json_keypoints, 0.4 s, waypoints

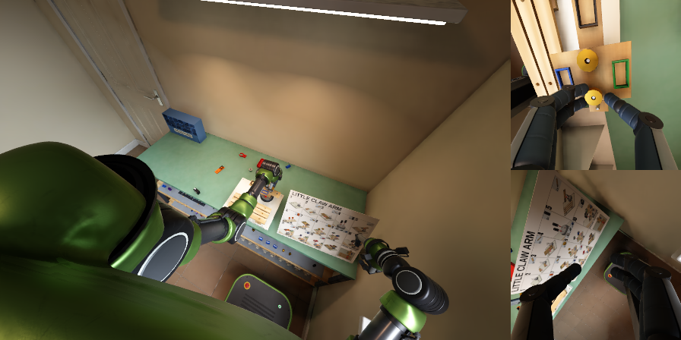R 400 -242 1151, 26 -1 -97, -75 -63 -19, 41, tips 0 -30 145, 12 28 147, -12 29 147. L 631 199 944, -10 2 -99, 97 -20 -10, 23, tips 0 21 146, 12 -19 147, -12 -20 147. Base. Camera 99 34 1824, 54 28 -79, 46 -89 0
{"right": {"points": [369.1, -240.0, 1266.8, 423.2, -222.3, 1156.8, 376.9, -261.0, 1145.0], "thumb": [0.0, -29.9, 145.1], "index": [11.5, 28.5, 146.6], "middle": [-11.5, 28.8, 146.9]}, "left": {"points": [642.8, 197.4, 1063.4, 651.6, 194.9, 941.9, 609.8, 203.7, 946.3], "thumb": [0.0, 20.8, 145.8], "index": [11.5, -18.7, 146.7], "middle": [-11.5, -20.0, 146.8]}, "base": [0.0, 0.0, 0.000]}

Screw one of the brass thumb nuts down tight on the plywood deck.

{"right": {"points": [369.2, -239.6, 1266.8, 423.4, -222.0, 1156.7, 377.0, -260.9, 1144.9], "thumb": [0.0, -29.2, 145.1], "index": [11.5, 28.6, 146.5], "middle": [-11.5, 29.5, 146.8]}, "left": {"points": [642.6, 196.9, 1062.6, 646.9, 195.6, 941.4, 613.8, 202.3, 944.9], "thumb": [0.0, 12.7, 143.9], "index": [11.5, -12.6, 145.6], "middle": [-11.5, -14.0, 145.7]}}
